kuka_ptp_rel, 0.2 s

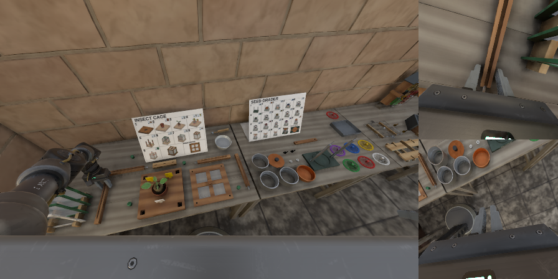R joints 67 126 -86 129 -50 0 94, 208 -601 355, 34 0 -94, 0 -100 0, 11. L joints 56 37 -133 23 -45 42 -69, 414 604 19, -25 -5 -97, -21 98 0, 34. Torso joints 938. Base. Head 0 52. Camera 125 0 827, 62 0 -79, 0 -100 0

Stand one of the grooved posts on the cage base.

L: GRIP(9.0)
